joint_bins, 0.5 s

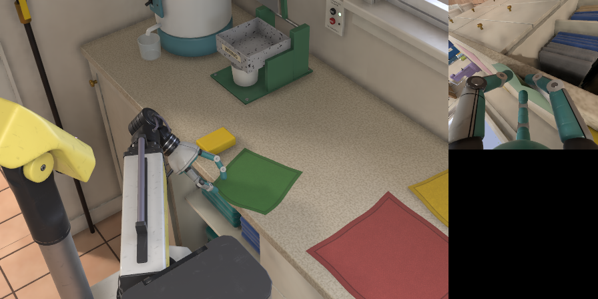R joints 30 4 4 -46 -111 -5, 283 -323 914, -64 -41 -65, 72 -63 -30, 30, tips 0 -29 147, 10 6 147, -24 14 147. Torso joints 594. Camera -737 270 2114, 63 -39 -67, -57 -82 -6

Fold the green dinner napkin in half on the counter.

128 128 128 128 128 128 32 128 128 128 127 128 128 137 123 128 128
